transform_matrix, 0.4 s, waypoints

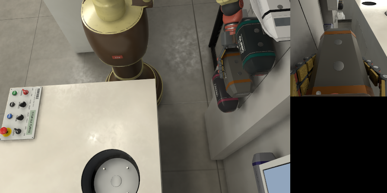R 481 557 292, 84 4 -54, 5 -100 0, 101. Camera 953 227 1186, -40 -6 -91, 3 100 -8
matrix: 0.539 0.047 0.841 0.481 0.024 -0.999 0.041 0.557 0.842 -0.002 -0.540 0.292; gripper: 0.101

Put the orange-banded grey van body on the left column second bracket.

matrix: 0.539 0.048 0.841 0.391 0.023 -0.999 0.042 0.540 0.842 -0.003 -0.539 0.368
